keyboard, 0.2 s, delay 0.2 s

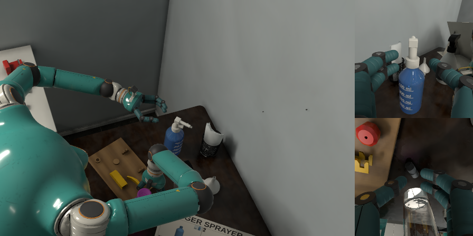R 76 1592 718, -6 95 -31, 90 -9 -44, 21, tips 0 -20 145, 12 18 147, -12 18 147. L 91 1415 993, 88 -1 -47, -47 1 -89, 47, tips 0 33 146, 12 -32 147, -12 -31 146. Base. Camera 2300, 9 82 57, 99 -11 0

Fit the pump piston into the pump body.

R> f2 x1
